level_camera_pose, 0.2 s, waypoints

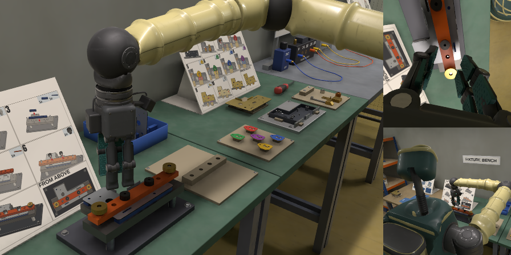R -121 428 705, 0 100 -1, 42 -1 -91, 42. Camera 594, 2 42 91, 100 -5 0
R470607426500600499542499409042

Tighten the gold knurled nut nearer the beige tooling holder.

R474607433501600499555499417042
